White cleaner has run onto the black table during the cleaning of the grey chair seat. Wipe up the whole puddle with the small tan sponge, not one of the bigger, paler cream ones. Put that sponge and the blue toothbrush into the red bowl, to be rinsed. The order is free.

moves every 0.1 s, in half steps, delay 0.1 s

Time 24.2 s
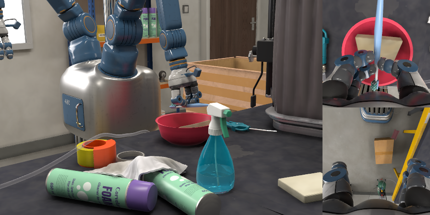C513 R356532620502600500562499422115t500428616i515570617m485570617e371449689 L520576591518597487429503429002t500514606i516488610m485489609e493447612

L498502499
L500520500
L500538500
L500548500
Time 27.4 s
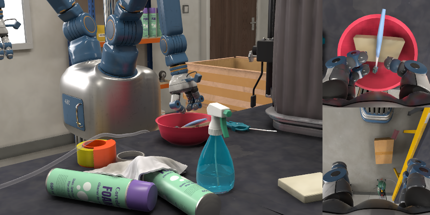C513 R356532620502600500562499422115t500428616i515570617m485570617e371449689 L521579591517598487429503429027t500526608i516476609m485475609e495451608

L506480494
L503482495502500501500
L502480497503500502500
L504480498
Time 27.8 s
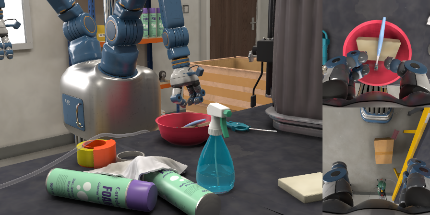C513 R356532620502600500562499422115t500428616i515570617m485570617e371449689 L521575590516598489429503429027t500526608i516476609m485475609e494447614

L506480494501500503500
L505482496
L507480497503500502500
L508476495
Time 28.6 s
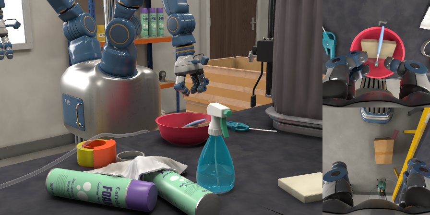C513 R356532620502600500562499422115t500428616i515570617m485570617e371449689 L524565587512599493429503429027t500526608i516476609m485475609e490442621

L510470492504500505500
L511464490504500505500
L512462489504500505500
L507474493
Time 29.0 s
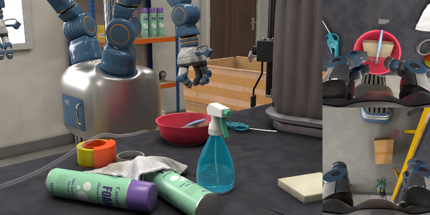C513 R356532620502600500562499422115t500428616i515570617m485570617e371449689 L526557585509599495429503430027t500526608i516476609m485475609e486440622

hold
hold
hold
hold
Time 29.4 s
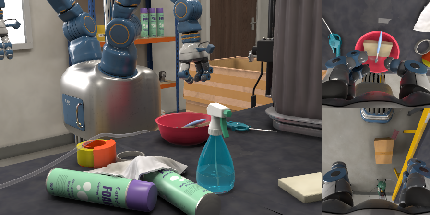C513 R356532620502600500562499422115t500428616i515570617m485570617e371449689 L527555585508600496429503430027t500526608i516476609m485475609e484440623

hold
hold
hold
hold
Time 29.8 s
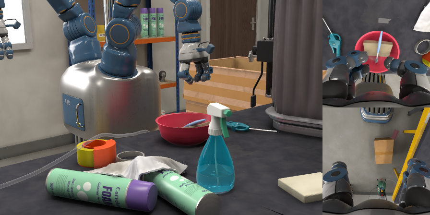C513 R356532620502600500562499422115t500428616i515570617m485570617e371449689 L527555585508600496429503430027t500526608i516476609m485475609e484440623

hold
hold
hold
hold
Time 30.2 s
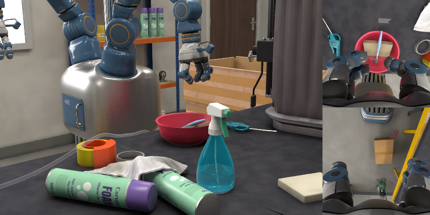C513 R356532620502600500562499422115t500428616i515570617m485570617e371449689 L527555585508600496429503430027t500526608i516476609m485475609e484440623

hold
hold
hold
hold
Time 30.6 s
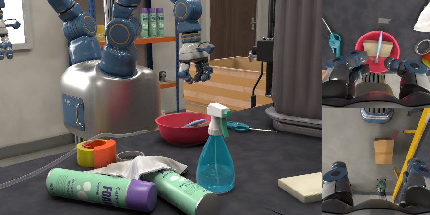C513 R356532620502600500562499422115t500428616i515570617m485570617e371449689 L527555585508600496429503430027t500526608i516476609m485475609e484440623

done
